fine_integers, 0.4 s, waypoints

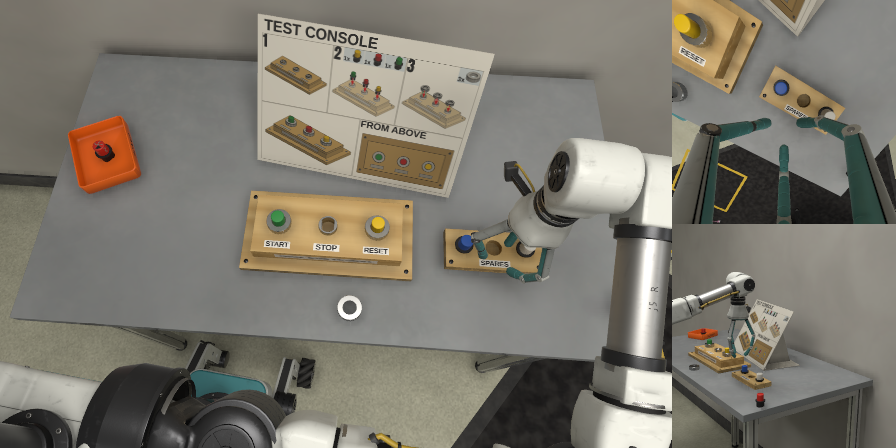R 405 -550 125, 0 1 -100, 10 -99 -1, 44, tips 0 -29 200, 25 14 200, -24 14 200. Base. Camera 116 -313 871, 37 7 -93, 17 -98 0
40524,-55027,12478,-31304,-1629,25,4435,0,-2888,19959,2483,1417,19981,-2446,1415,19959,0,0,0

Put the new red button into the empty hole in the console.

38811,-72421,12551,-31358,1261,18,4438,0,-2876,19935,2475,1414,19987,-2446,1397,19916,0,5,1
